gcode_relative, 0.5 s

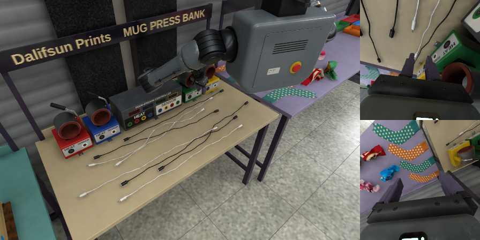R 541 -374 1342, 0 0 -100, 0 100 0, 94. L 398 103 931, 20 -29 -94, 82 57 0, 30. Base. Camera -694 587 1730, 71 -22 -66, -30 -95 0

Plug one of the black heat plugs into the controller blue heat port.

T2 G91 G1 X53.4 Y-97.2 Z-12.9 A-0.1 B-0.2 C-9.1 S30.3
